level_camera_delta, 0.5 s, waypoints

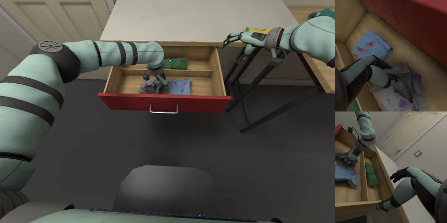R 247 339 418, -29 92 25, -69 -38 61, 70, tips 12 -2 104, 18 80 105, 3 80 105. L -65 520 386, -51 86 2, -86 -51 3, 2, tips 15 -34 103, 18 -48 105, 4 -47 104. Base. Head 3 50. Camera 1245, -1 90 44, 100 1 0

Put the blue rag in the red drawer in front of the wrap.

R568507514514532511501t500500500i500500500m500500500 L506497501500500488521t497512502i500491501m500489501 B500500500
